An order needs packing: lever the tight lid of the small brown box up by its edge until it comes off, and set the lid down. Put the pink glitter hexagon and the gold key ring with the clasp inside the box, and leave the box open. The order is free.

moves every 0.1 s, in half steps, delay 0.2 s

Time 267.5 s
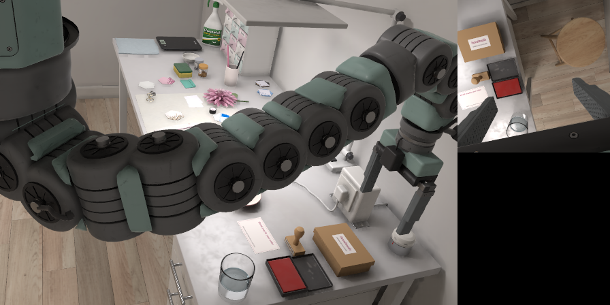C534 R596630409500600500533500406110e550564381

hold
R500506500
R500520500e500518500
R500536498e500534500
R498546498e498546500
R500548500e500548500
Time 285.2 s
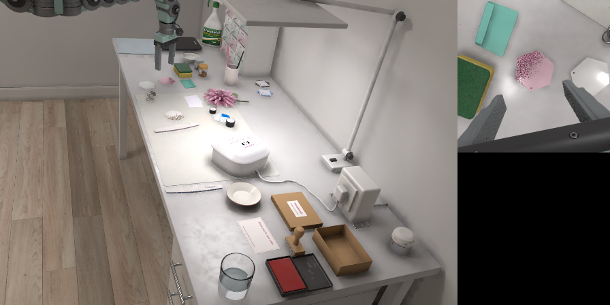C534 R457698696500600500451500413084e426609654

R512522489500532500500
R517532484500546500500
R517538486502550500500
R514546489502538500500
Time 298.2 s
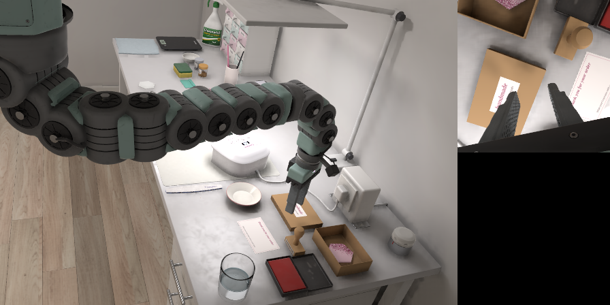C534 R574697484500600500439500421043e529605456

B459555500
B460554499
B462552499
B464549500
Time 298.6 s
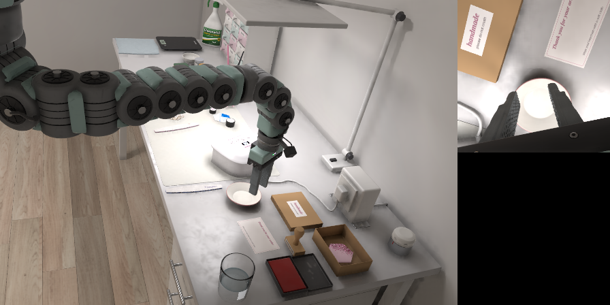C534 R548697500500600500439500421043e504605472

B466545500
B469540499
B474535499
B479529500
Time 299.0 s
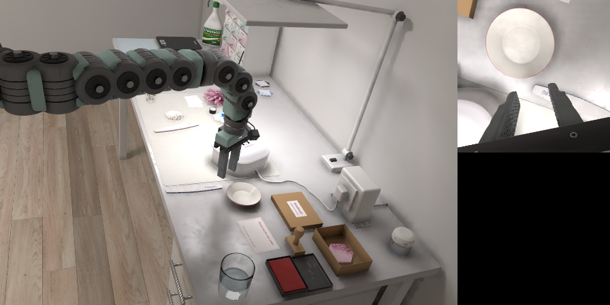C534 R525697515500600500439500421043e481605487

B483523500
B488516500
B493508500
B498504500
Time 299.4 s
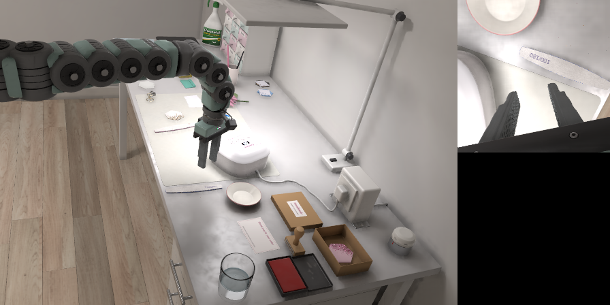C534 R511697524500600500438500421043e467605496

B500506500
B499514500
B497523500
B496531499
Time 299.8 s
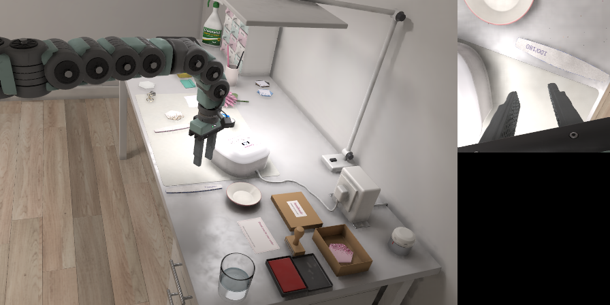C534 R509697526501600499438500421043e464605498

B496539499
B495545499
B494551500
B494556500
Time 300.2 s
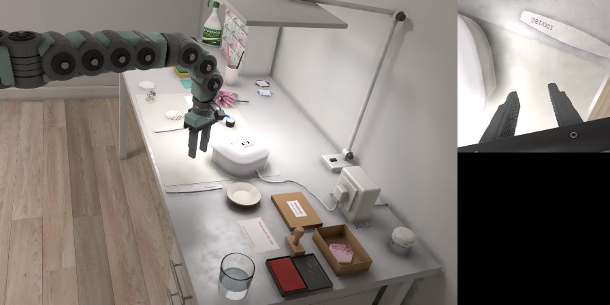C534 R503697537500600500438500421043e459605509

B494560499
B493563499
B493566499
B493568499
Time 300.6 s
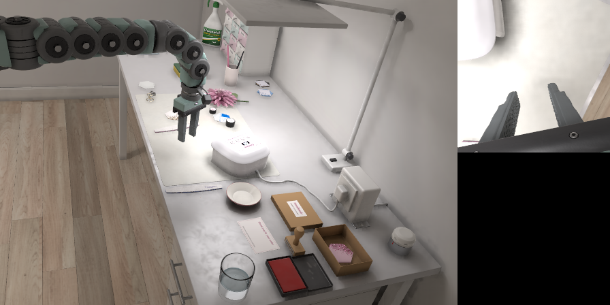C534 R492697559500600500438500421043e448605531

B493569499
B493569499
B493567499
B493565499
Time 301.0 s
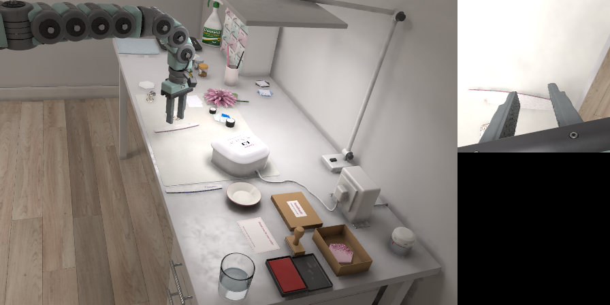C534 R479697586500600500438500422043e435605558

B493562499
B493558499
B494553499
B495547500
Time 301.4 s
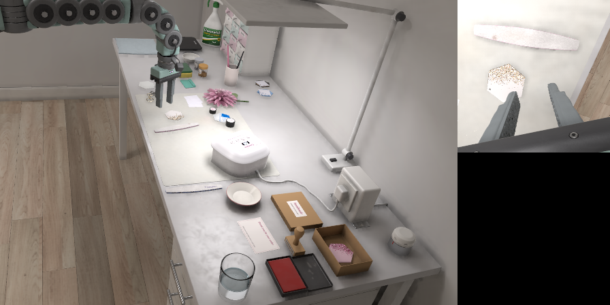C534 R467697612500600500438500422043e422605584

B496541500
B497534500
B497527499
B498519499
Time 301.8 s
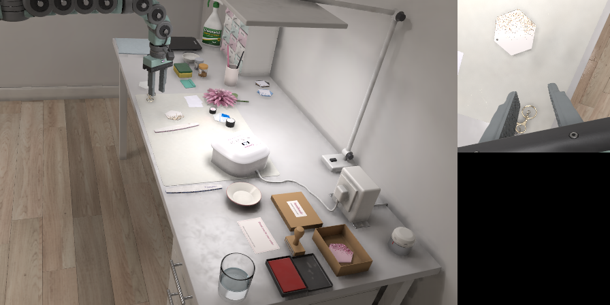C534 R457697631500600500438500422043e413605603

B499511500
hold
hold
hold
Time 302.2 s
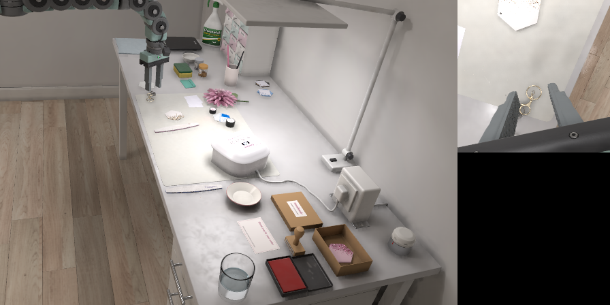C534 R453697639500600500438500422043e409605611

hold
hold
hold
R497508503500512500500
R494516508500526500500
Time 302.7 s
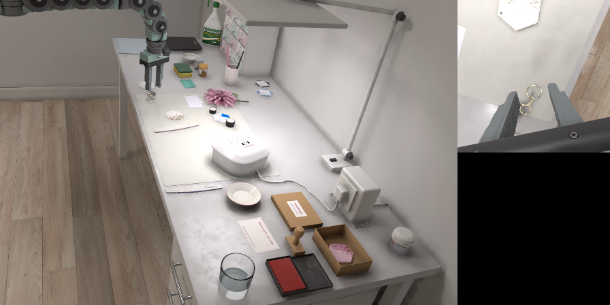C534 R454697639500600500438500422043e409605611

R489524513500538500500
R487530515500546500500
R489536513500546500500
R492538512502540500500
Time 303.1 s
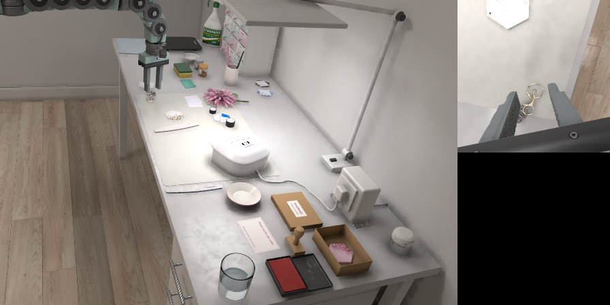C534 R452700640500600500425500434043e409606613

R494536508502524500500
R497534503
R500528502
R500520500500500500481
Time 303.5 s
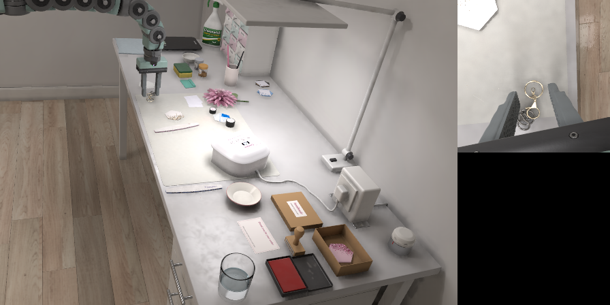C534 R450708643500600500410500457043e409610615

R500510500
R500504502500500498500
R500502502
hold
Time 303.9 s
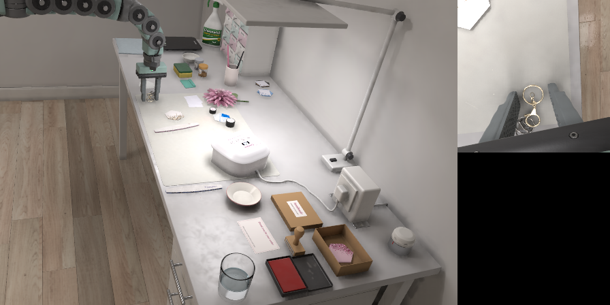C534 R450712643499600500409499458043e409614616

hold
hold
R498502498500500500493
R498502498500500500504
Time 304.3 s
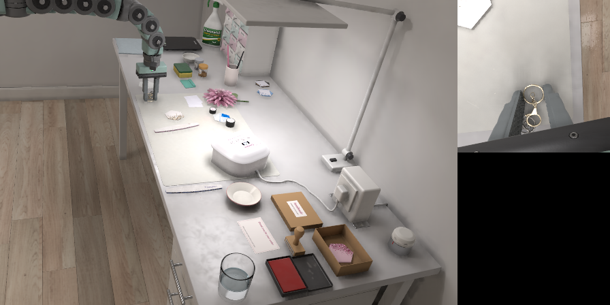C534 R450712643500600500409500458029e409613616

hold
hold
R500500500
R500490498498500502500
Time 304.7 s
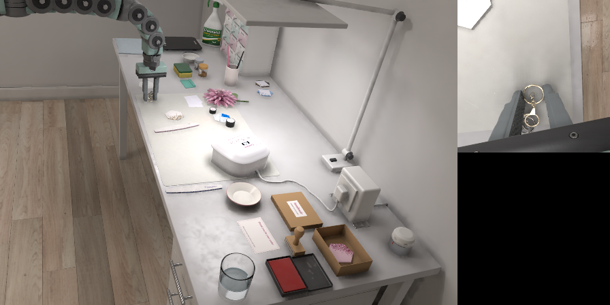C534 R450712643500600500409501458029e409613616

R500474498
R502454502
R502440502
R504428501e497456488
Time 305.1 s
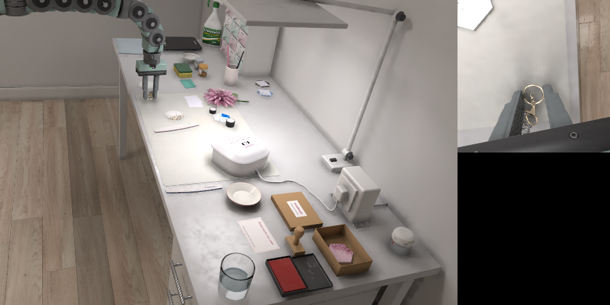C534 R450709643500600500410500457029e409611616

R505424503e497474484
R502436500
R505452503
R502478500
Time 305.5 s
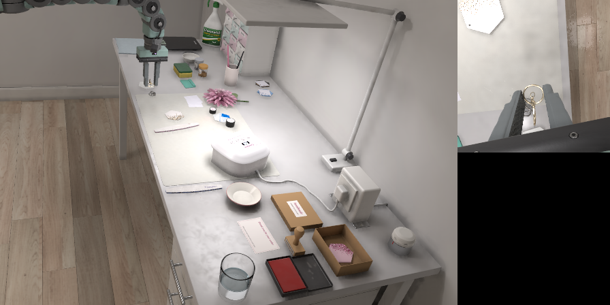C534 R451693643500600500410500457029e408603614

hold
hold
hold
Re494520493 B500499500
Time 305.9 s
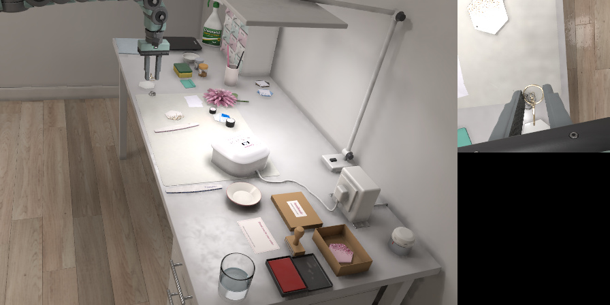C534 R451689643499600500409499458029e408600613

Re494520493 B501495500
B502489500
B502481500
B503473500
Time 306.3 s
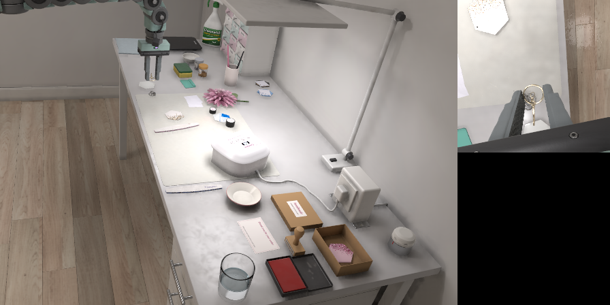C534 R452689642499600500410499457029e408601613

Re497512495 B505465500
Re497512495 B506458500
Re497512495 B506452500
B507447500
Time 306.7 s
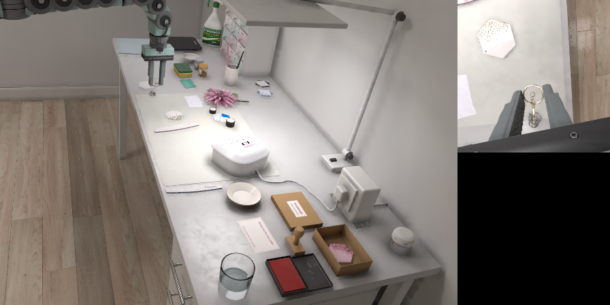C534 R458689630500600500410499457029e413601602

Re499512496 B508442500
B508438500
B509435500
B509433500
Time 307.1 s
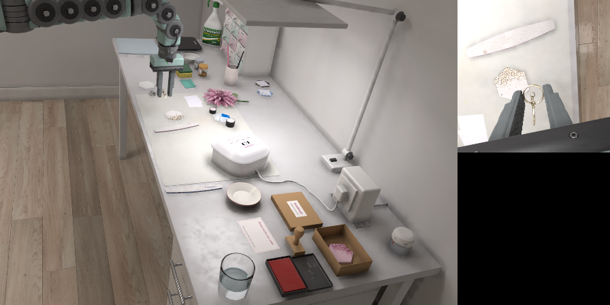C534 R468689611500600500409499457029e424602581

B509432500
B509432500
B509432500
B509433500
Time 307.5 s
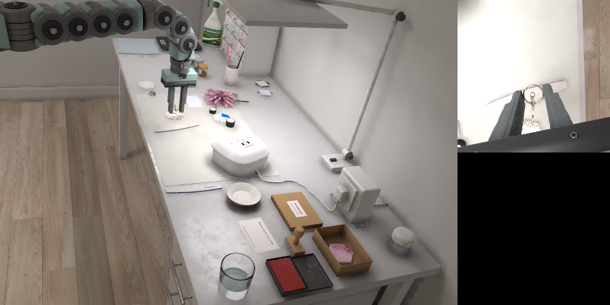C534 R483689581499600500409499458029e437603554

B509436500
B508440500
B507444500
B507449500
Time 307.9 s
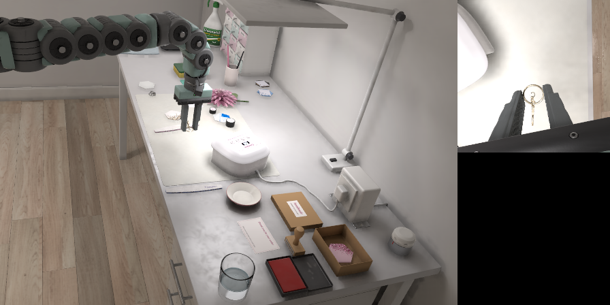C534 R496689555499600500409499458029e451603528

B506455500
B505462500
B504468500
B503475500
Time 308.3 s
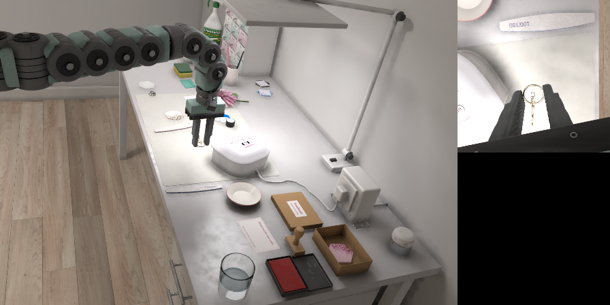C534 R506689535499600500409499458029e462603507

B502483500
B501492500
B502496500
B505494500
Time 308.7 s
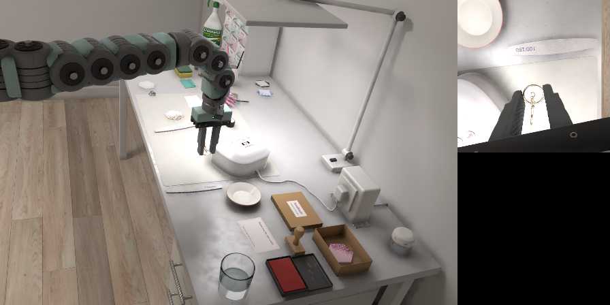C534 R511689526499600500409499458029e467603497

B510487500
B516478500
B521471500
B526465500
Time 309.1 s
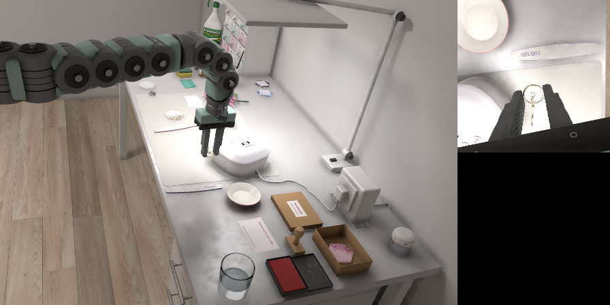C534 R515689524499600500409499457029e470602494

B530460500
B533455500
B536451501
R500500500 B538448501
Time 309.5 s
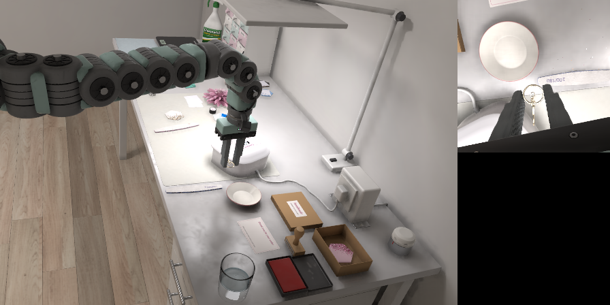C534 R532689512499600500409499458029e485602484

B540447500
B540446500
B540446500
B540446500
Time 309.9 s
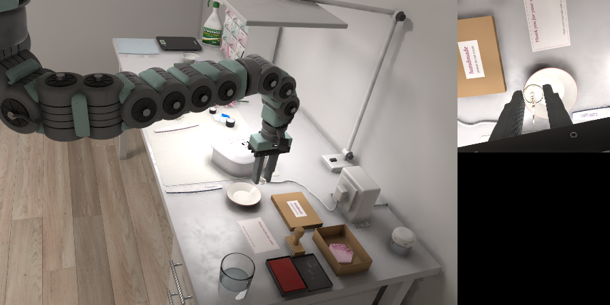C534 R552689499499600500410499457029e509603469

B539448501
B536451501
B533455500
B530460500
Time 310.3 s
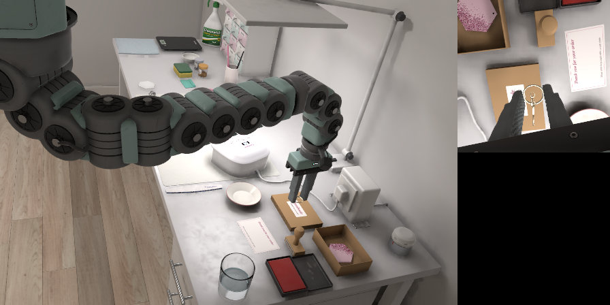C534 R580689480499600500410499457029e533603452

B526466500
B521472500
B516478500
B510484500
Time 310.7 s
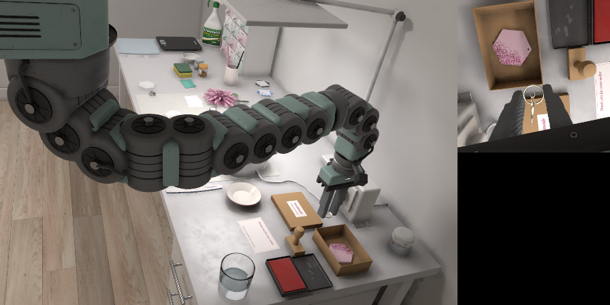C534 R598689469499600500410499457029e552603439

B503492500
hold
hold
hold
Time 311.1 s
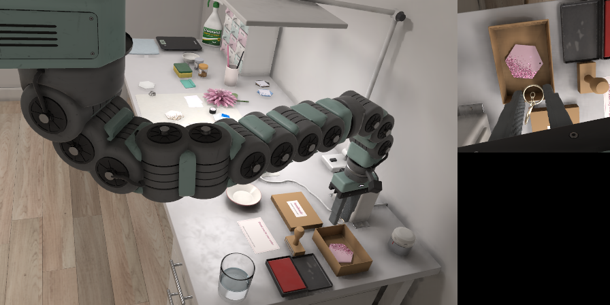C534 R603689464499600500410499457029e559603434

hold
hold
hold
R514512480
R526526459
